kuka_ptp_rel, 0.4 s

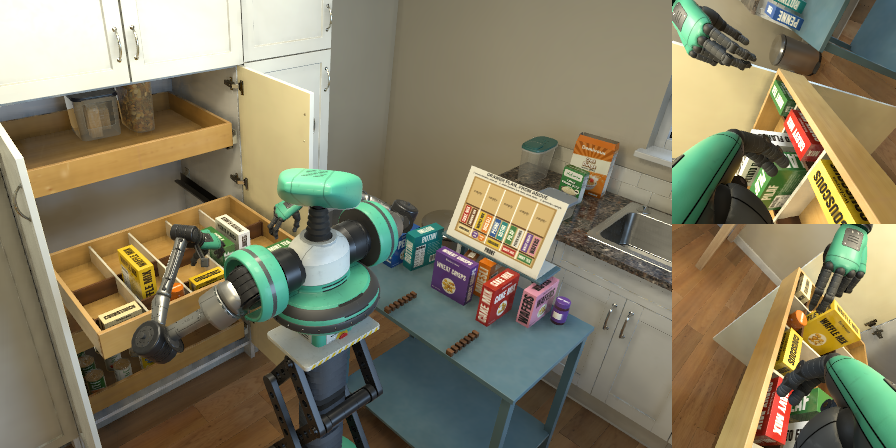R joints 42 65 -29 126 93 -75 -36, 391 -170 1141, 21 -4 -98, 16 99 -1, 61, tips 15 9 124, 23 85 126, 6 85 126, -10 40 66, -21 39 59. L joints 33 48 -24 127 72 -75 -48, 432 124 1129, 50 1 -87, -1 100 0, 74, tips 15 -3 124, 23 -92 125, 6 -91 125, -10 -40 66, -22 -39 60. Torso joints 379. Base. Camera -951 824 2153, 63 -59 -50, -66 -75 4

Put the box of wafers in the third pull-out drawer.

R: PTP_REL {A1 0.18, A2 -0.22, A3 -0.15, A4 -0.03, A5 -0.17, A6 -0.14, A7 0.15}
R: GRIP(61.0)
L: PTP_REL {A1 -0.12, A2 0.09, A3 0.13, A4 -0.06, A5 0.14, A6 0.08, A7 -0.15}
L: GRIP(74.1)
SET_base({forward -18.8, left -18.6, turn_left -6.74})
